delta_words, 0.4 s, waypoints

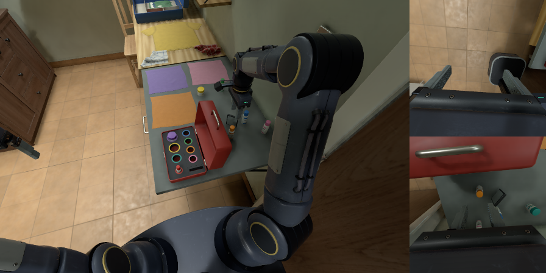R 131 552 513, 0 100 0, -27 0 96, 42. L -559 459 239, 0 100 0, 97 0 26, 110. Base. Head -15 55. Camera 1533, 0 82 57, 100 0 0

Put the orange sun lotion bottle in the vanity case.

R down 122 away 7 tipaway 0 L right 0 B500500500
